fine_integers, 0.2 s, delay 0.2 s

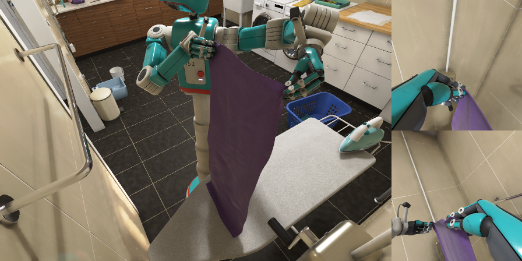R 334 139 1545, 45 89 8, 79 -44 42, 0, tips 10 27 83, 17 34 83, 3 31 84, -8 28 81, -17 30 72. L 492 298 1545, 59 -66 -46, -74 -67 0, 0, tips 10 -30 83, 14 -36 84, 2 -29 83, -8 -29 81, -18 -30 72. Camera 816 242 1771, -65 -24 -72, -25 96 -9
33372,13851,154511,-13321,-12915,-19025,0,970,2710,8315,1678,3368,8313,264,3060,8405,-839,2843,8061,-1739,2973,7233,49199,29789,154531,21638,-9637,13219,0,998,-2982,8254,1409,-3610,8373,175,-2948,8339,-832,-2879,8064,-1751,-3002,7225

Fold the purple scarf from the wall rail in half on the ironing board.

31623,15289,153191,-13060,-13731,-18776,2,1137,4242,7827,1316,2450,7907,319,2554,8132,-835,2924,8016,-1778,3012,7252,47280,31366,153185,21634,-10043,12815,27,1105,-4331,7784,1315,-2722,8053,293,-2590,8156,-829,-2956,8058,-1746,-3026,7221
